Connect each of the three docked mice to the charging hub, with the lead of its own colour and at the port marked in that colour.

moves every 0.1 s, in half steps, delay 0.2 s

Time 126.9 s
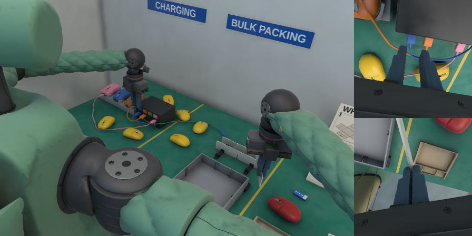C533 R564642394499600500599501485001e594603273 L463662521501600500570500429025e339620519

L559470484500538500500
L557486485500540500500
L559494484500538500500
L560496482501538498500
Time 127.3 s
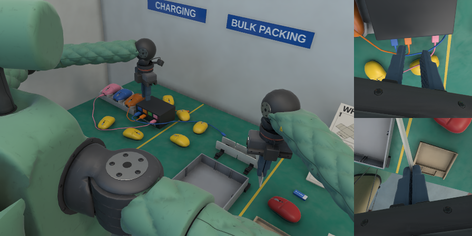C533 R564642395499600500599501485001e594603273 L476654519500600500548500412023e352617521

L565498480501538498504e571494503
L566498478501538498500
L570498477500538500497
L573500476500538500500
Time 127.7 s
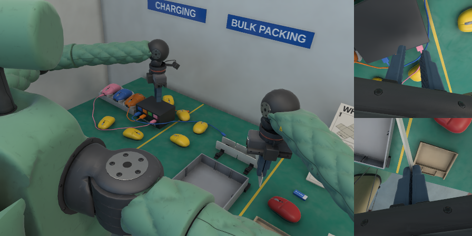C533 R564642395499600500599501485001e594602273 L489654515501600500523500403027e365615522

L575500477501538498500
L574500479501538498500
L575502477503538499500
L574502479503538499500e586494487
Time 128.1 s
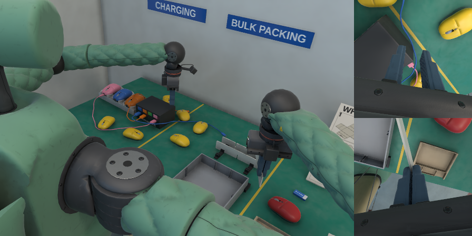C533 R564642395499600500599501485001e594602273 L505655511501600499495499400024e382615521

L577502477500538500500
L575502481500538500500
L577502482501538498500
L572506484501538498500
